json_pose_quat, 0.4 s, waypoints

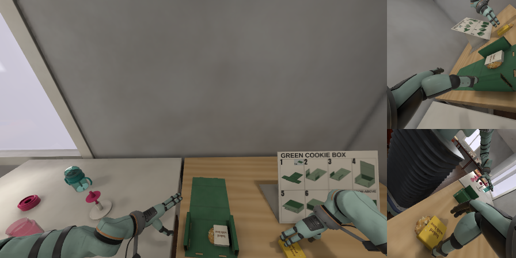R 400 -309 831, 0 0 -100, -19 98 0, 76, tips 12 -5 104, 18 84 105, 3 84 105. L 409 152 857, 30 -22 -93, -75 55 -37, 81, tips 68 -26 87, 22 -120 81, 4 -129 86. Base. Camera 161 11 1382, 87 11 -48, 12 -99 -2
{"right": {"position": [0.400, -0.309, 0.831], "rotation": [0.001, -0.094, 0.996, 0.001], "gripper": 0.076, "thumb": [0.012, -0.005, 0.104], "index": [0.018, 0.084, 0.105], "middle": [0.003, 0.084, 0.105]}, "left": {"position": [0.409, 0.152, 0.857], "rotation": [0.086, -0.446, 0.875, -0.168], "gripper": 0.081, "thumb": [0.068, -0.026, 0.087], "index": [0.022, -0.120, 0.081], "middle": [0.004, -0.129, 0.086]}, "base": [0.000, 0.000, 0.000]}

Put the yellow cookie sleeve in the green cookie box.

{"right": {"position": [0.400, -0.308, 0.774], "rotation": [-0.004, -0.094, 0.996, 0.000], "thumb": [0.013, -0.006, 0.104], "index": [0.018, 0.083, 0.105], "middle": [0.003, 0.083, 0.105]}, "left": {"position": [0.410, 0.152, 0.857], "index": [0.022, -0.120, 0.082], "middle": [0.004, -0.128, 0.086]}}
